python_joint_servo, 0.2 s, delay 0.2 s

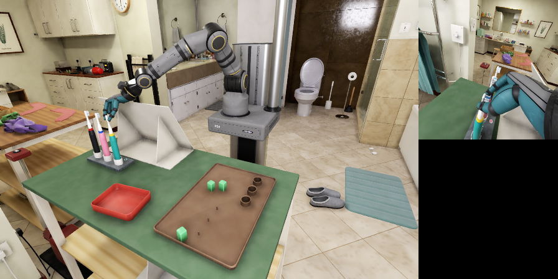R joints -2 37 -44 96 10 9 69, 538 -347 226, 58 -6 -82, -3 -100 4, 5, tips 14 25 104, 13 49 105, 6 38 53. Torso joints 583. Base. Camera 1044 420 507, -78 -46 -43, -49 87 -4
arm.servo_j([-0.030, 0.640, -0.773, 1.671, 0.167, 0.154, 1.206])
arm.gripper.move(0.005)
arm.move_thumb(0.014, 0.025, 0.104)
arm.move_index(0.013, 0.049, 0.105)
arm.move_middle(0.006, 0.038, 0.053)
torso.move(0.583)
base.move(0.000, 0.000, 0.000)

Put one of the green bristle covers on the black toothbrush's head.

arm.servo_j([-0.030, 0.641, -0.773, 1.670, 0.167, 0.154, 1.207])
arm.gripper.move(0.022)
arm.move_thumb(0.013, 0.015, 0.104)
arm.move_index(0.012, 0.063, 0.106)
arm.move_middle(0.006, 0.036, 0.060)
